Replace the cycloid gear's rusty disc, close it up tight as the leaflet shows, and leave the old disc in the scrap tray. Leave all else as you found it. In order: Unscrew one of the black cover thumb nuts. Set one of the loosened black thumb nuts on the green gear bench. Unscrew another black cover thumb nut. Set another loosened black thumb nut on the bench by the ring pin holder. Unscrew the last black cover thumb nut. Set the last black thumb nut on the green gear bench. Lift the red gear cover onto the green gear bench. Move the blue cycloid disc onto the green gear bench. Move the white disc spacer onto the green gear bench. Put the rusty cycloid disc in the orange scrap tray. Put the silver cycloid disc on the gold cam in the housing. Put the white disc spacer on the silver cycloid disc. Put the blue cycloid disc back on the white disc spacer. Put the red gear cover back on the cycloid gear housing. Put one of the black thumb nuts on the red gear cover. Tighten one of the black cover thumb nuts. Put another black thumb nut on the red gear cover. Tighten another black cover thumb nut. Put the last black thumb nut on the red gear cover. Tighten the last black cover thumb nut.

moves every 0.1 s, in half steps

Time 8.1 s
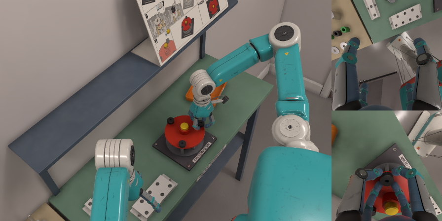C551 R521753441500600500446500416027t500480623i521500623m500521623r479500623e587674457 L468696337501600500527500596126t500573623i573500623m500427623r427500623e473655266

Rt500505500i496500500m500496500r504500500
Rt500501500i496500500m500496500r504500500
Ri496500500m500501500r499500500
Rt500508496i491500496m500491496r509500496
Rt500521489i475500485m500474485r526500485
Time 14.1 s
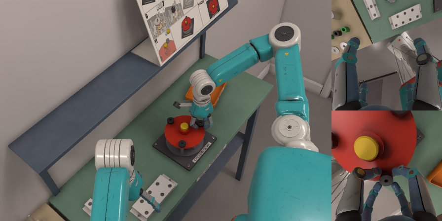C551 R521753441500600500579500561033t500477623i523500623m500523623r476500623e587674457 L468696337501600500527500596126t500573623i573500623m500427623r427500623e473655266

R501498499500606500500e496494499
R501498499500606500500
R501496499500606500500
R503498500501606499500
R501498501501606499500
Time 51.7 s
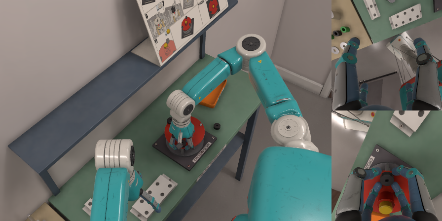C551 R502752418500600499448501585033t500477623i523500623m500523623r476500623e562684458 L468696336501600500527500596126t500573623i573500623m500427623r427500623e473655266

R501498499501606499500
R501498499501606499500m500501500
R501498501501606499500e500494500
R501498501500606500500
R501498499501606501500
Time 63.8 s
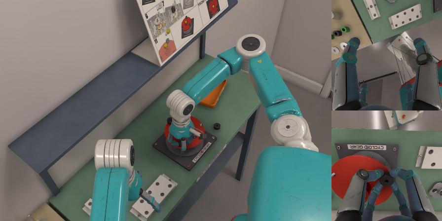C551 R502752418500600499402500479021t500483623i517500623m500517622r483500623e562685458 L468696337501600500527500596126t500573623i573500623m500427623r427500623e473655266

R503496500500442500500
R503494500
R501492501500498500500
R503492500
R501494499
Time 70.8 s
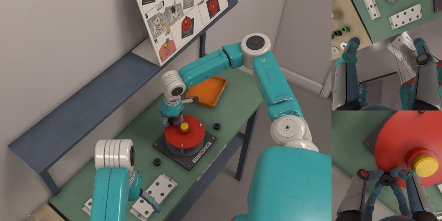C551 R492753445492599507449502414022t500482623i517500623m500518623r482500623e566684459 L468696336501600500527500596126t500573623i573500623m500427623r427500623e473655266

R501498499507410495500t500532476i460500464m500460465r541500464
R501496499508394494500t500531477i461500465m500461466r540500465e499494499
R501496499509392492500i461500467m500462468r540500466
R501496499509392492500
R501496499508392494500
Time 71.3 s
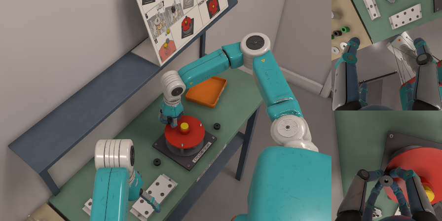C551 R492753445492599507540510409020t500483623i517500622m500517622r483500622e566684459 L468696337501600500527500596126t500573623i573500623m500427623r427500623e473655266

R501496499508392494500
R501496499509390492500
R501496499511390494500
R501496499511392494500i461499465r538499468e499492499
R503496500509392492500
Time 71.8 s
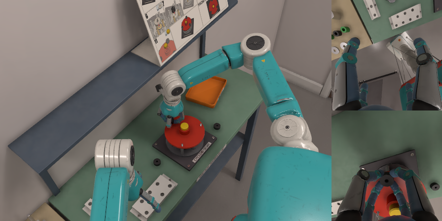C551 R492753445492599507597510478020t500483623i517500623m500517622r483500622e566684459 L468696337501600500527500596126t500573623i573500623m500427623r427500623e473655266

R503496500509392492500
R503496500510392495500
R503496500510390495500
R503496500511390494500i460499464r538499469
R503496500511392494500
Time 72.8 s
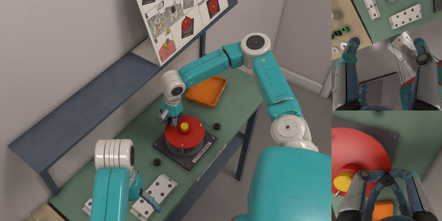C551 R492753445492599506463491592020t500484622i517500623m500518623r484500621e566684459 L468696336501600500527500596126t500573623i573500623m500427623r427500623e473655266

R500496500511392494500i460499463m501460465r538499470
R500496500511392494500
R500496500508390494500
R500496500508392494500i461499464m501460465r539499468
R500496500510398495500e499494499
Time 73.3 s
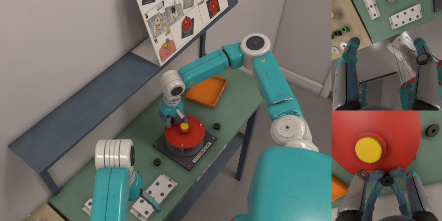C551 R492753445492600506401492515020t500484622i516500622m500518623r483500622e566685459 L468696336501600500527500596126t500573623i573500623m500427623r427500623e473655266

R501496499507438498500
R501496499503478500500
Rt500529479i461499466m501460465r539499467
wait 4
R500494497
hold
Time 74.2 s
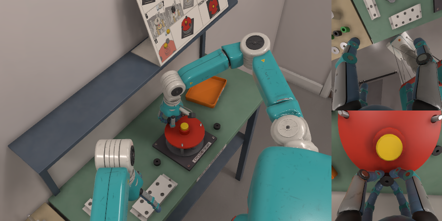C551 R492753445492599507401494487020t500484622i516500622m500518623r483500623e565684459 L468696337501600500527500596126t500573623i573500623m500427623r427500623e473655266

hold
R501494499499502501500t500516491i477499486m501476486r523499487
R501494499499506501500t500501500i499500500m500499500r501500500
R500494497500516503500t500499500i501500500m500501500r499500500
R501496499499530504500t500498500i502500500m500502500r498500500
R501498499495562506500t500497499i503500499m500503499r498500499
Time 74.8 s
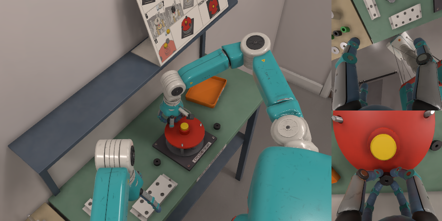C551 R492752445492599507400492500025t500481623i519500623m500520624r480500624e566684459 L468696336501600500527500596126t500573623i573500623m500427623r427500623e473655266

R501498499492590506500m500503499r498500499
R501498499492604506500t500498499r498500499
R501498501492606506500t500499500i501500500m500502500
R501498501492606506500r499500500
R503496500491606508500t500499501i501500501e499494499
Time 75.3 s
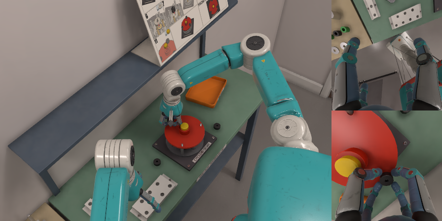C551 R492752445492599507442490581031t500478622i521500622m500523623r477500622e566685459 L468696336501600500527500596126t500573623i573500623m500427623r427500623e473655266

R503496500492606509500i502500501
R503496500493606507500t500498500i502500501
R501498499492606506500t500499500r499500500
R501498499491606508500t500499500
R501498499492606509500i501500500
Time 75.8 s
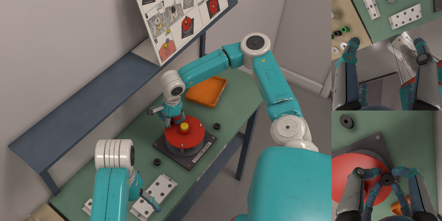C551 R492752445492599507538497592033t500477623i523500623m500523623r477500623e566684459 L468696336501600500527500596126t500573623i573500623m500427623r427500623e473655266

R503496500493606507500
R501496499492606506500e500496500
R501498499491606508500r499500501
R500496500491606508500
R501498501492606506500
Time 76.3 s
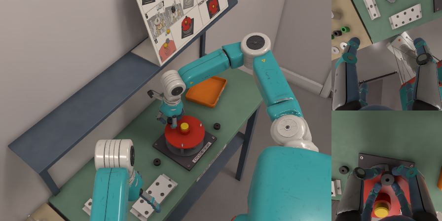C551 R492752445492599507598507517033t500477623i523500623m500523623r476500623e566684459 L468696336501600500527500596126t500573623i573500623m500427623r427500623e473655266

R501498499492604506500
R501496499493606507500e499494499
R503496500493606507500
R503496500491606508500
R501498499491606508500
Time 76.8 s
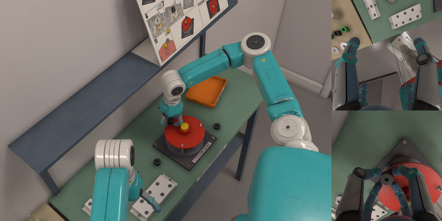C551 R492752445492599507566511426033t500477623i523500623m500523623r476500623e566684459 L468696336501600500527500596126t500573623i573500623m500427623r427500623e473655266

R500498500492606506500
R500496500492606506500
R501496499493606507500
R503498500493606507500e499494499
R503498500491606508500
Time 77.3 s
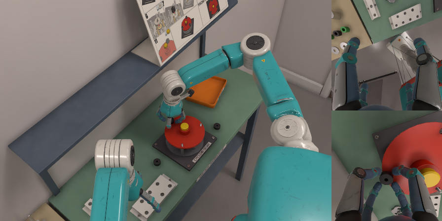C551 R492752445492599507481506402033t500477623i523500623m500523623r476500623e566684459 L468696337501600500527500596126t500573623i573500623m500427623r427500623e473655266

R500496500491606508500
R500496500492598506500
R501496499496560504500
R503496500499520501500
R503498500
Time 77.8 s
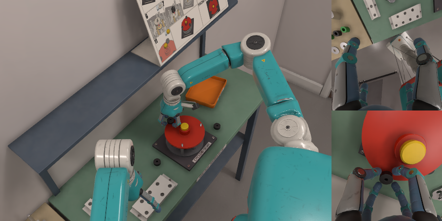C551 R492752445492599507418497443033t500477623i523500623m500523623r476500623e566684459 L468696336501600500527500596126t500573623i573500623m500427623r427500623e473655266

hold
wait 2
Rt500504500i496500500m500496500r505500500
hold
R501496499500498500500t500504500i496500500m500496500r505500500
R501496499500494500500t500504500i496500500m500496500r506500500
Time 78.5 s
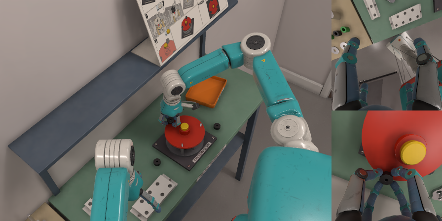C551 R492752445492599507418497442026t500480623i520500623m500520623r480500623e566684459 L468696336501600500527500596126t500573623i573500623m500427623r427500623e473655266

R501496499501488499500t500499500i496500500m500496500r501500499
R501498499503476500500t500499500i496500500m500495500
R500498500505442497500t500504498i496500498m500495498r507500497
R501498501508410494500t500512495i488500494m500489494r516500493
R503498500508398494500t500514494i484500492m500486492r519500492
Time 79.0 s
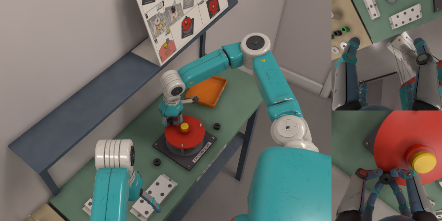C551 R492752445492599507442501419024t500480623i519500623m500517623r481500623e566684459 L468696336501600500527500596126t500573623i573500623m500427623r427500623e473655266

R503496500508396494500e499494499
R503496500509394492500
R501496501509392492500
R500496500508392494500r516499492
R500496500508394494500
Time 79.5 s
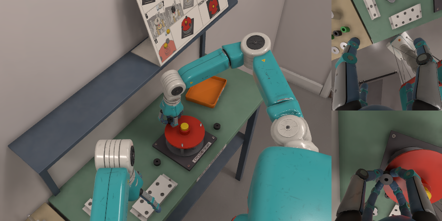C551 R492752445492599507547510412022t500481623i518500623m500517622r483500623e566684459 L468696336501600500527500596126t500573623i573500623m500427623r427500623e473655266

R500496500509394492500t500513494i482499490m500484492r518499491
R500496500509394492500t500515493i480499489m500482491r520499490
R500496500508392494500t500516492i477499487m500480489r521499489e499494499
R500496500508392494500i477499487r521499489
R500496500510394495500i477499487r521499489
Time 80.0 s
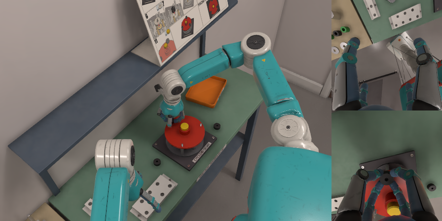C551 R492752445492599506599508494021t500482623i518500623m500516622r483500622e566683459 L468696336501600500527500596126t500573623i573500623m500427623r427500623e473655266

R499496499510394495500i477499487r521499489
R499496499511392494500
R499496499509392492500i477499486r521499489
R499496499508392494500
R500496497508392494500
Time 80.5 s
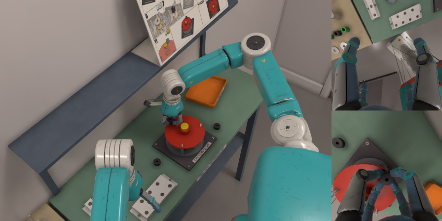C551 R492752445492599507557499582021t500482623i518500623m500517622r483500622e566684459 L468696337501600500527500596126t500573623i573500623m500427623r427500623e473655266

R500496497510394495500i477499486m501479488r521499489e499494499
R500496497510394495500i477499486m501479488r521499489
R500496497508392494500t500515492i477499486m501479488r521499489
R500496497508392494500i477499486m501479488r521499489
R500496497508394494500i477499486m501479487r521499489
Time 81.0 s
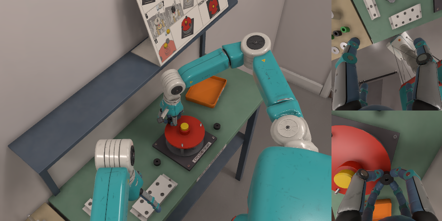C551 R492752445492599506461491591021t500482622i518500623m500517623r483500623e566684459 L468696337501600500527500596126t500573623i573500623m500427623r427500623e473655266

R500496497510394495500i477499486m501479487r521499489
R500496497510392495500
R501496499508392494500i478499487m501478488r521499489e499492499
R501496499509394492500i478499486m501478487r522499488
R501496499510402495500t500512494i481499489m501481490r518499491
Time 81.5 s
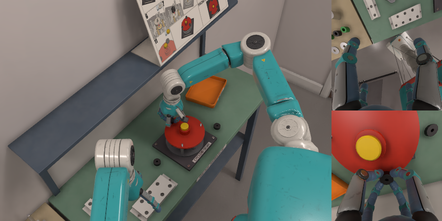C551 R492752445492599507401491514021t500482622i517500622m500517623r483500623e565683459 L468696337501600500527500596126t500573623i573500623m500427623r427500623e473655266

R501496499505438497500t500510495i484499492m501485492r515499493
R501496499501478499500i485499492m501485492r515499493
R501496499500496500500i485499492m501485492r516499493
Ri485499492m501485492r516499493
Rt500508496i488499494m501488494r512499494
R501498499501502501500t500503499i496500498m500496498r504500498
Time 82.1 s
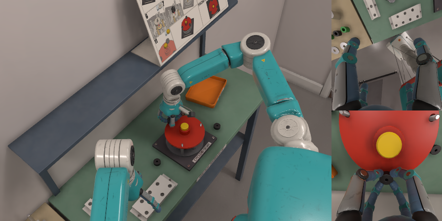C551 R492752445492599507401493486022t500482623i517500622m500517623r482500624e565683459 L468696337501600500527500596126t500573623i573500623m500427623r427500623e473655266

R501498499500506503500t500499500i501500500m500501500r499500500
R501496499499516501500t500498500i502500500m500502500r498500500
R501498499496532502500t500497500i503500500m500503500r497500500
R501498499496562504500t500497500i503500500m500503500r497500500
R503498500493590507500
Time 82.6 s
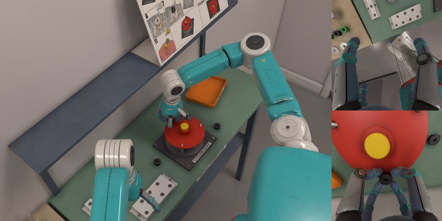C551 R492752445492599507401491514029t500478623i521500622m500520623r478500624e566684459 L468696337501600500527500596126t500573623i573500623m500427623r427500623e473655266

R503498500491604508500m500503500r497500500
R503498500491606508500i502500500r498500499
R503498500492606506500m500502500
R503496500492606506500e499492499
R501496499492606506500t500499500i501500501
